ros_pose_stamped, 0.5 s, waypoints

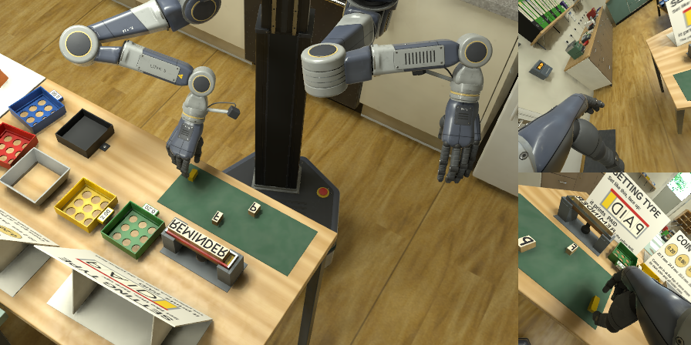R 348 -194 50, 0 0 -100, 95 -31 0, 24, tips 15 20 124, 15 74 125, 6 43 74, -10 40 66, -21 39 60. L 422 398 300, 0 0 -100, -100 0 0, 96, tips 15 12 123, 21 -106 124, 4 -106 125, -13 -107 122, -28 -104 102. Base. Camera 1327 100 1408, -59 -7 -81, -13 99 1
right_pose: {position: {x: 0.3476, y: -0.1940, z: 0.0501}, orientation: {x: -0.809, y: -0.587, z: -0.002, w: 0.001}}
right_gripper: {position: 0.0238}
right_thumb: {thumb_x: 0.0152, thumb_y: 0.0196, thumb_z: 0.1244}
right_index: {index_x: 0.0150, index_y: 0.0737, index_z: 0.1251}
right_middle: {middle_x: 0.0064, middle_y: 0.0431, middle_z: 0.0740}
right_ring: {ring_x: -0.0097, ring_y: 0.0402, ring_z: 0.0660}
right_little: {little_x: -0.0212, little_y: 0.0388, little_z: 0.0596}
left_pose: {position: {x: 0.4223, y: 0.3976, z: 0.2997}, orientation: {x: 0.707, y: -0.707, z: -0.002, w: 0.000}}
left_gripper: {position: 0.0960}
left_thumb: {thumb_x: 0.0151, thumb_y: 0.0120, thumb_z: 0.1231}
left_index: {index_x: 0.0211, index_y: -0.1057, index_z: 0.1242}
left_middle: {middle_x: 0.0040, middle_y: -0.1062, middle_z: 0.1253}
left_ring: {ring_x: -0.0125, ring_y: -0.1069, ring_z: 0.1215}
left_little: {little_x: -0.0281, little_y: -0.1044, little_z: 0.1022}
base: {forward: 0.0000, left: 0.0000, turn_left: 0.000}

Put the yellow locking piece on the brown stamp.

right_pose: {position: {x: 0.3479, y: -0.1934, z: 0.0204}, orientation: {x: -0.804, y: -0.595, z: -0.001, w: 0.000}}
right_gripper: {position: 0.0244}
right_thumb: {thumb_x: 0.0153, thumb_y: 0.0195, thumb_z: 0.1244}
right_index: {index_x: 0.0150, index_y: 0.0736, index_z: 0.1251}
right_middle: {middle_x: 0.0064, middle_y: 0.0432, middle_z: 0.0733}
right_ring: {ring_x: -0.0097, ring_y: 0.0403, ring_z: 0.0661}
right_little: {little_x: -0.0210, little_y: 0.0388, little_z: 0.0596}
left_pose: {position: {x: 0.4222, y: 0.3975, z: 0.2998}, orientation: {x: 0.707, y: -0.707, z: -0.001, w: 0.000}}
left_thumb: {thumb_x: 0.0150, thumb_y: 0.0120, thumb_z: 0.1231}
base: {forward: 0.0000, left: 0.0002, turn_left: 0.000}
